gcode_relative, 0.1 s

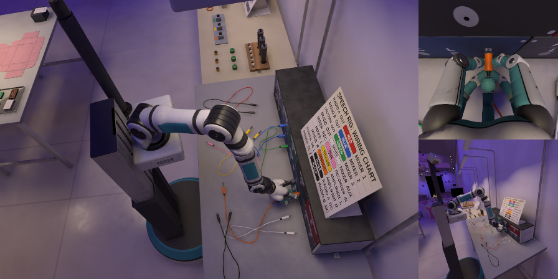R 592 -286 889, 66 -11 -74, -69 -48 -54, 20, tips 0 -25 147, 24 -8 147, 4 8 143, 12 -17 93, -8 -1 143. Base. Camera 263 -729 2225, 2 54 -84, 96 -23 -13

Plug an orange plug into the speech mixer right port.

G91 G1 X-0.9 Y0.1 Z0.1 A0.0 B0.0 C0.0 S16.3
